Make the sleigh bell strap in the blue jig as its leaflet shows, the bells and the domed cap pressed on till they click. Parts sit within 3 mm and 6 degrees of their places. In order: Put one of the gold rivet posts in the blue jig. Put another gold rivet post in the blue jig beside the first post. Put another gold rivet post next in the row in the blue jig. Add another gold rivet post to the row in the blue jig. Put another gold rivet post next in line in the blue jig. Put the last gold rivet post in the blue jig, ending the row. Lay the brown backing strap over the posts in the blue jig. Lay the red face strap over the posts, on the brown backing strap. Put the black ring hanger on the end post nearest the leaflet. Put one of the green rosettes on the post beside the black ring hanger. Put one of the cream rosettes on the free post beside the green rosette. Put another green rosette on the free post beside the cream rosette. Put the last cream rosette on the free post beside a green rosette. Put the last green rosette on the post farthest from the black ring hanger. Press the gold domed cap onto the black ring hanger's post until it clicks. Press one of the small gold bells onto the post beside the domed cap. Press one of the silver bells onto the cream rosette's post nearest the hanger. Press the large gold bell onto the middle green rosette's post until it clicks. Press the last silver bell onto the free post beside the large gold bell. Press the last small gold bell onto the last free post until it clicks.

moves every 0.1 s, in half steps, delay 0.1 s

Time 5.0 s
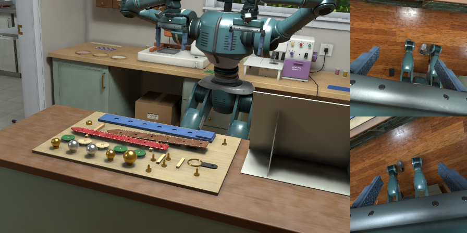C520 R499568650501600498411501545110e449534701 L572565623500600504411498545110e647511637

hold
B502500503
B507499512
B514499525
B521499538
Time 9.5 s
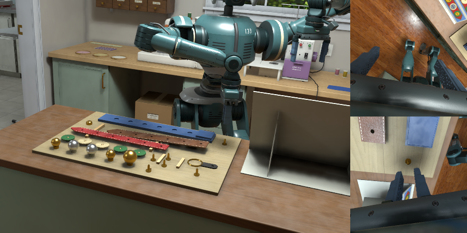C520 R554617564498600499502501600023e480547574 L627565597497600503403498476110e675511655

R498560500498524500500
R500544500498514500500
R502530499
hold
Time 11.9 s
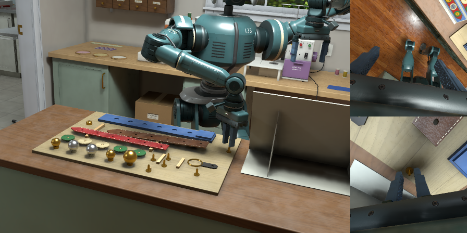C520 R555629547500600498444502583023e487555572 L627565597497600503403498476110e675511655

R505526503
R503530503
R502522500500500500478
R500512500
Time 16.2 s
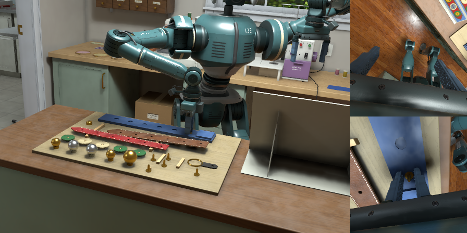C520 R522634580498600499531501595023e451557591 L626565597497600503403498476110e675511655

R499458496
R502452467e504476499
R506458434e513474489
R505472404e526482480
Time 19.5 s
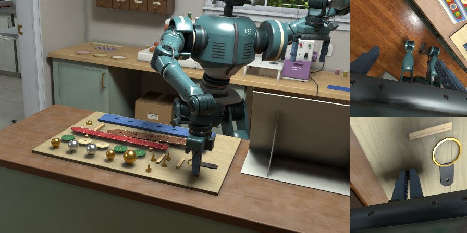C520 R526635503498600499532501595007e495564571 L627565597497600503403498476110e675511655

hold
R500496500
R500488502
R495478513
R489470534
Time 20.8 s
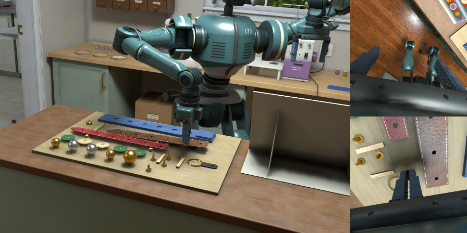C520 R517625541498600499532502595006e460553583 L627565597497600503403498476110e675511655

R477500608
R475502607
R473506607
R474508605e453506554
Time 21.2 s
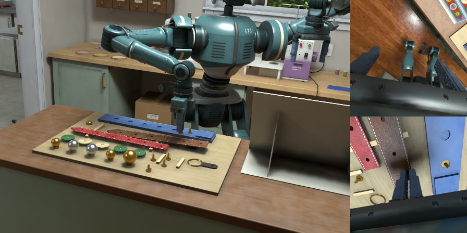C520 R513625563498600499532502595006e447553594 L627565597497600503403498476110e675511655

R476514595
R481516576
R486518554
R492518531
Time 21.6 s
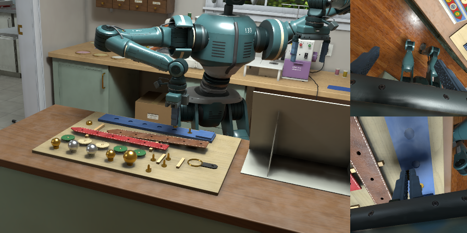C520 R508628581498600499532501595006e439555605 L627565597497600503403498476110e675511655

R496514516
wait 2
R500500500
hold
R500504500
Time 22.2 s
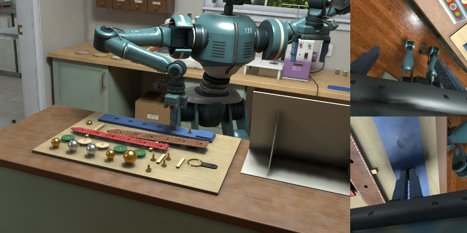C520 R507630584498600499532501595006e438557607 L627565597497600503403498476110e675511655

R502508500
R502512500
R500514500
R500514502
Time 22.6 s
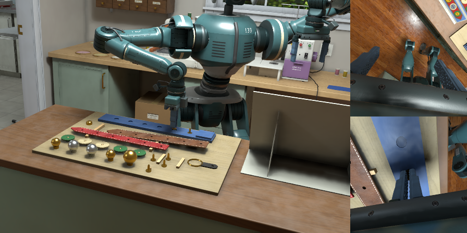C520 R508632584498600499532501595006e438557606 L627565597497600503403498476110e675511655

R500512502
R500514502
R498508500
hold
R498508500500500500500
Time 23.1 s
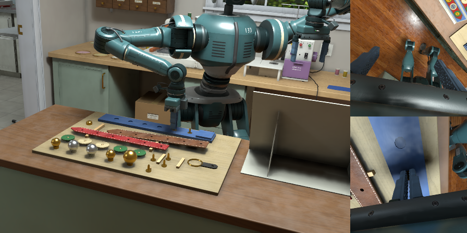C520 R508633585498600499532501595006e438557606 L627565597497600502403498476110e675511655

hold
hold
R498508500500500500516
hold
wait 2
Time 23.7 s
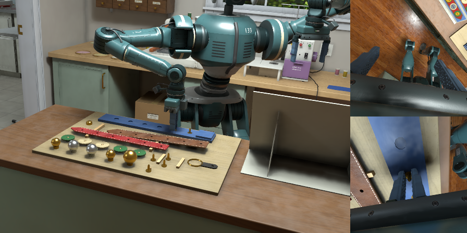C520 R508634585499600499532501595018e438558606 L627565597497600503403498476110e675511655

R500488502
R500468502
R498454485
R497454454
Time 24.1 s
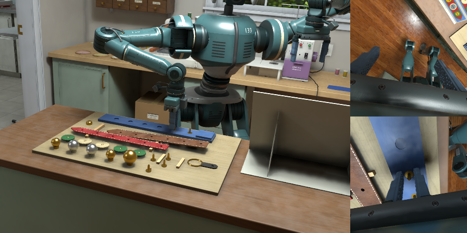C520 R507632585499600499532501595022e438557607 L626565597497600503403498476110e675511655

R496466425
R497482406e523484465 Le500502500
R497494398e529484460
R495496396
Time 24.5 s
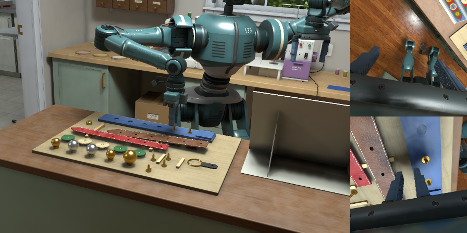C520 R507624571499600499532501595022e440555604 L626565597497600503403498476110e675511655

R495500398
R494504400
R494510400
R494514402
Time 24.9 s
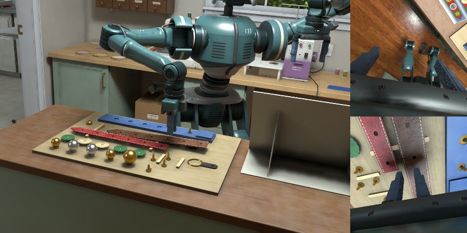C520 R506624550499600499532501595022e447553595 L626565597497600503403498476110e675511655

R493518412
R496520427e542502465
R499518446
R500516467
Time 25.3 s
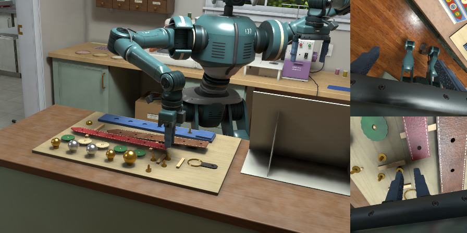C520 R504628531499600500532501595022e456554586 L626565597497600503403498476110e675511655

R500514485
R500506494500500502500
hold
hold
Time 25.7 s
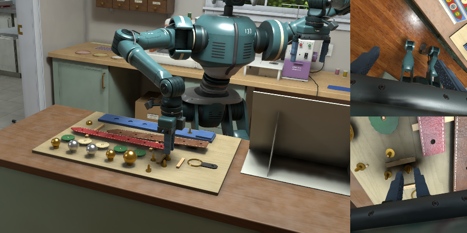C520 R504630527498600499532501595022e459555584 L626565597497600503403498476110e675511655

R500500502
R500506500
R500518500
R500526498500498498500
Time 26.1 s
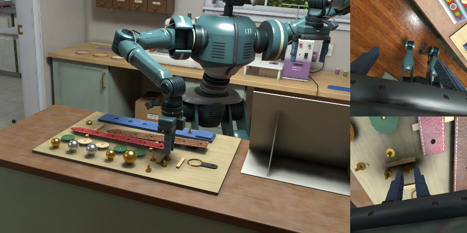C520 R504630527498600499532502595022e459555584 L626565597497600503403498476110e675511655

R502526499
R502516499
hold
hold
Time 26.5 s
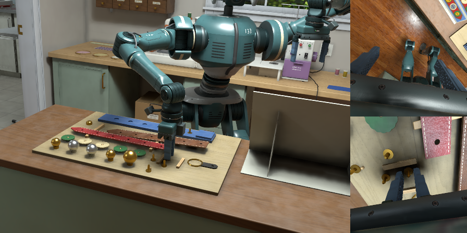C520 R505635527499600499531501595022e460557583 L626565597497600503403498476110e675511655

R500500500500500500478
hold
hold
hold
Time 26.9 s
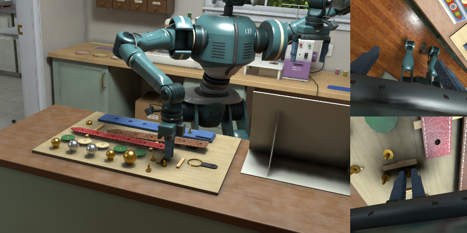C520 R505635527499600499531501595008e460557583 L627565597497600503403498476110e675511655

hold
hold
R500498500
R498488501
R499474506
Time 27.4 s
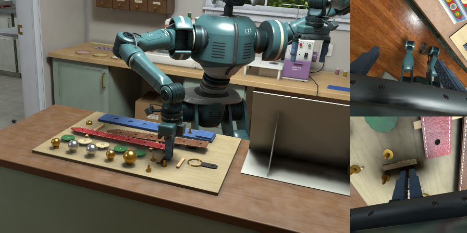C520 R505635527499600499531501595006e460557583 L627565597497600503403498476110e675511655

R495462528
R492460556
R484470587
R480482604
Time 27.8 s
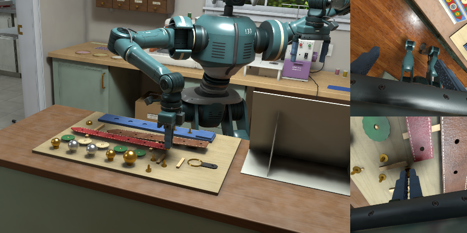C520 R503627534499600499531502595006e455554587 L627565597497600503403498476110e675511655

R478492614
R480500614
R480502613502502500500
R481500611
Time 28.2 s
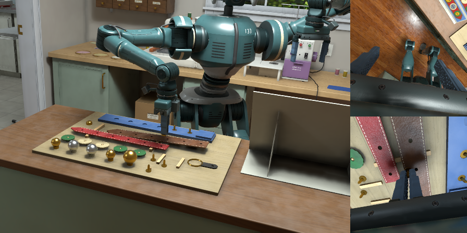C520 R499626558499600499531502595006e442555601 L626565597497600503403498476110e675511655

R483504611
R484510607
R485514591
R487514569
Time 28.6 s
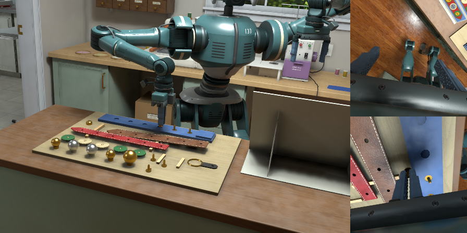C520 R496627580499600499532502595006e433558617 L626565597497600503403498476110e675511655

R493514546
R495514528
R499510512
hold
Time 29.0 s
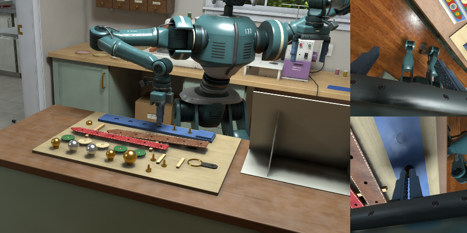C520 R494630589498600499532501595006e430559625 L627565597497600503403498476110e675511655

hold
hold
R500504500
R502510500
R500514500
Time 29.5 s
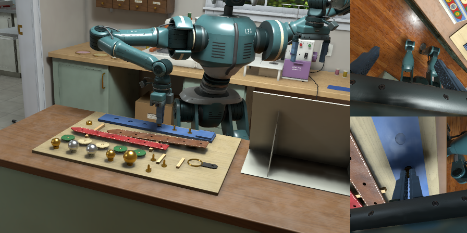C520 R494631589499600499532501595006e430559625 L627565597497600503403498476110e675511655

R500514500
R500512500
R500512500
hold
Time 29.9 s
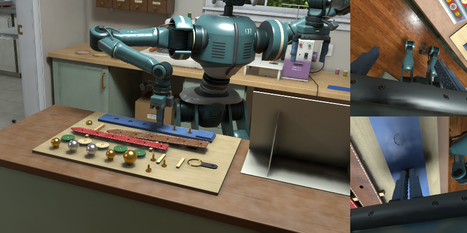C520 R494633589499600499532501595006e430559624 L627565597497600503403498476110e675511655

R498506500
hold
hold
R498506500500500502516
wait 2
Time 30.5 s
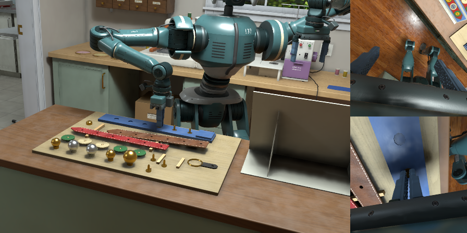C520 R494634589498600499532501595009e430559624 L627565597497600503403498476110e675511655

hold
R502488500
R502468500
R502454482
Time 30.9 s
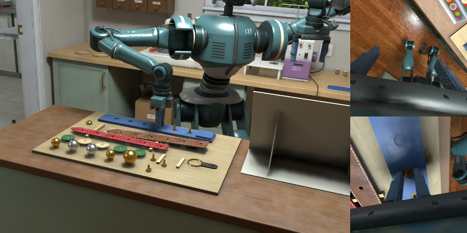C520 R494634589498600499532501595022e430559624 L627565597497600503403498476110e675511655

R504454451500502500500
R507466421500504500500
R510478403500506500500e527480433 Le500500500
R512486394500506500500
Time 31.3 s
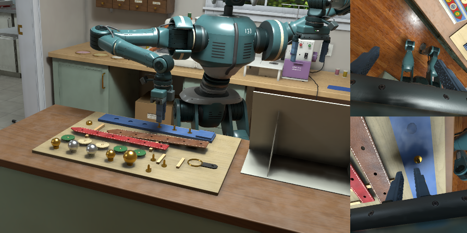C520 R495625580498600499533502594022e432558619 L626565597497600503403498476110e675511655

R511490389500506500500
R509498391500506500500
R507500388498506500500
R507504388498504500500
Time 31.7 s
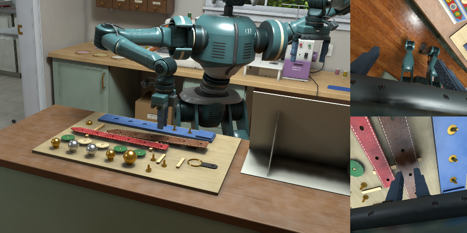C520 R497623558498600500537501593022e440554604 L627565597497600503403498476110e675511655

R509506389498504500500e560492433
R509512389500506500500e563492437
R509514391498506500500
R508518403498506500500
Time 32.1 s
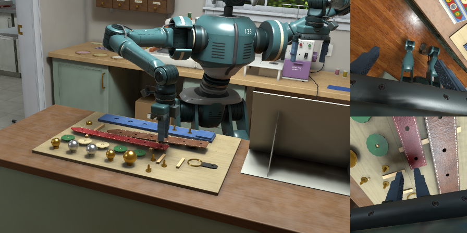C520 R499624534498600500541501591022e452552590 L627565597497600503403498476110e675512655

R505520421
R504522443
R500524467500502502500
R500518485
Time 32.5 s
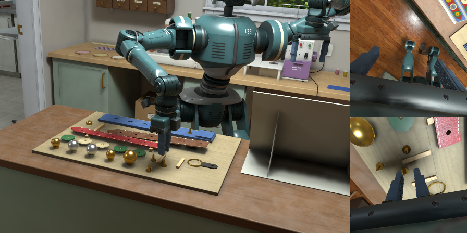C520 R500628517499600500543501590022e464555581 L627565597497600503403498476110e675511655

R499510496
hold
hold
hold
hold
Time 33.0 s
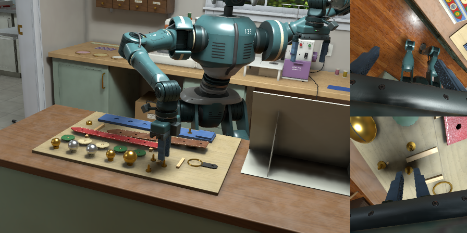C520 R500630515498600500544501590022e466557580 L627565597497600503403498476110e675511655

R498512500
R498524500498498500500
R500528500
R500522502
R500512500
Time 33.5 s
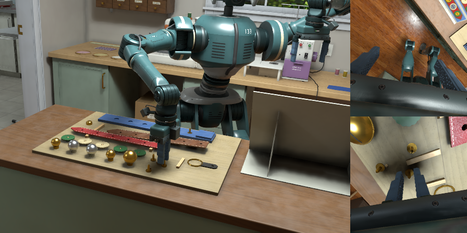C520 R500634515498600499543502590022e466558580 L626565597497600503403498476110e675512655

hold
hold
R500500500500500500478
hold
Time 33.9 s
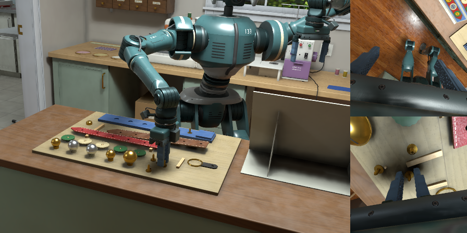C520 R500635515498600499543502590022e466559580 L627565597497600503403498476110e675512655

hold
hold
R500498500
R500486500
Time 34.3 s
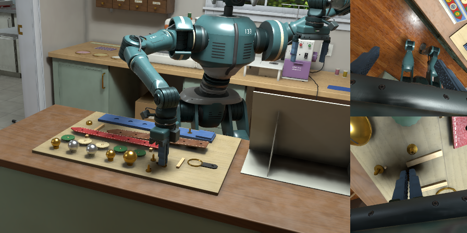C520 R500635515498600499543502590006e466559580 L627565597497600503403498476110e675512655

R499472504
R493460521
R485454542
R478460571500496500500
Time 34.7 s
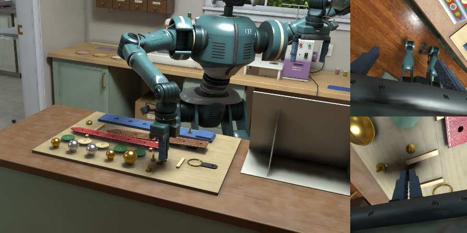C520 R500630517498600499543502590006e464557581 L627565597497600503403498476110e675512655

R474470595
R471484606502496499500
R469490608502496499500e430492573
R469496608502494500500
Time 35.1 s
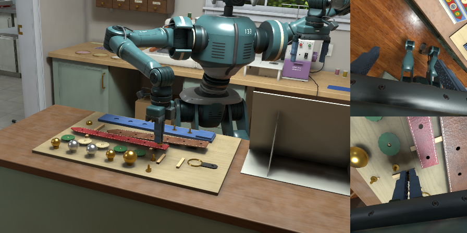C520 R495624534498600498541503591006e449554593 L626565597497600503403498476110e675512655

R471496608502494500500
R473502609502494500500
R473506607502496500500
R471508606504496501500
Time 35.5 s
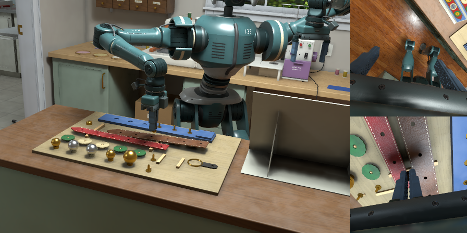C520 R489623557498600498537503593006e436555610 L627565597497600503403498476110e675512655

R469510606502496500500
R469514606502494500500
R470518602
R474520586502496500500
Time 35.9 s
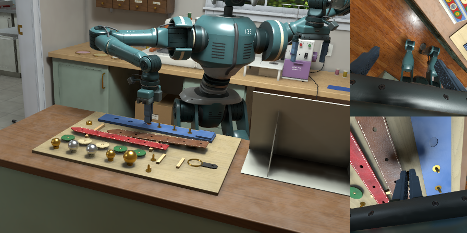C520 R483625579498600498534502594006e428560631 L626565597497600503403498476110e675512655

R482520565
R489518543
R494516523500498500500
R498510508
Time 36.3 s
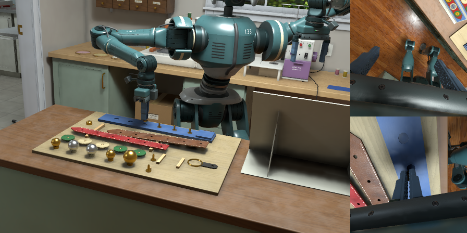C520 R479629594498600499532502595006e426562647 L627565597497600503403498476110e675512655

R500504502
hold
hold
R498504500
R499510498502500500500
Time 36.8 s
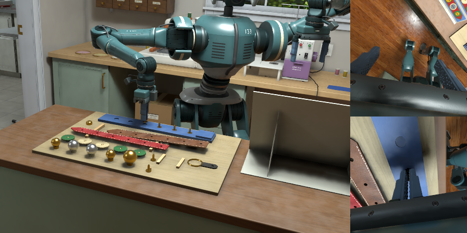C520 R479630595498600499531502595006e426561648 L627565597497600503403498476110e675512655

R499514498e499506496
R500514498
R500512500
R500510500
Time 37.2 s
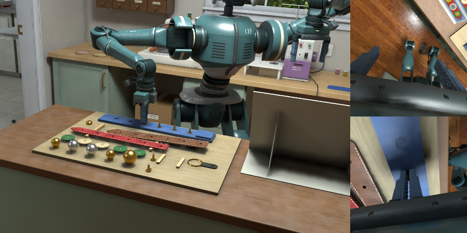C520 R478633594498600500531501595006e427562647 L626565597497600503403498476110e675511655

hold
R500504498
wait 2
R500504500500500500517
hold
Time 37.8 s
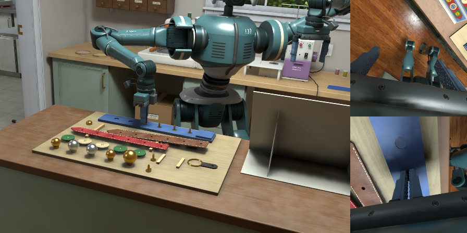C520 R478634594498600500531501595006e426562646 L627565597497600503403498476110e675511655

hold
R500500500
R500490500
R500470500
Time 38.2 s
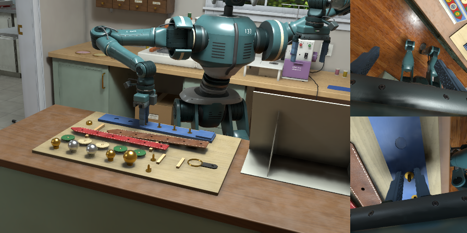C520 R478634594498600500531501595023e426562646 L627565597497600503403498476110e675511655

R502456484
R507456454
R513466423
R520476404
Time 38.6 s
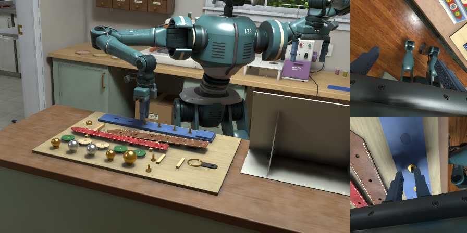C520 R479627590498600499531501595023e427562644 L626565597497600502403498476110e675511655

R522486394
R520494394
R518498393498500500500
R518500393e538480415
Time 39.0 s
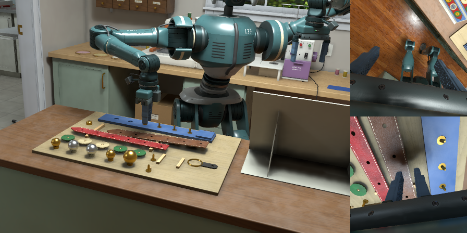C520 R483623569498600500531501595023e431558622 L627565597497600503403498476110e675511655

R518504393e546478415
R520506394e552480416
R520510396
R519512398
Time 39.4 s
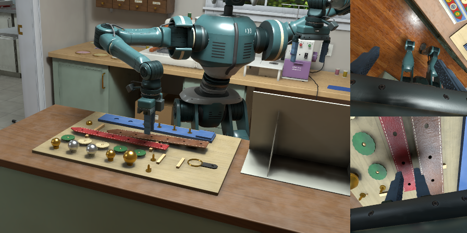C520 R487624547498600500532501595023e440554604 L627565597497600503403498476110e675511655

R516518409
R515520425
R509522447
R503520470
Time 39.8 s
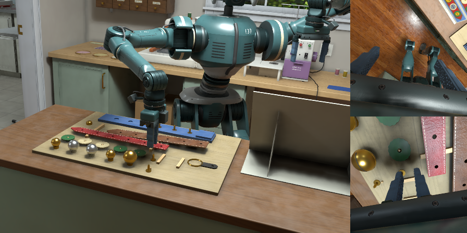C520 R491627528498600500531501595023e452554590 L627565597497600503403498476110e675511655

R499516487
R499508496
hold
hold
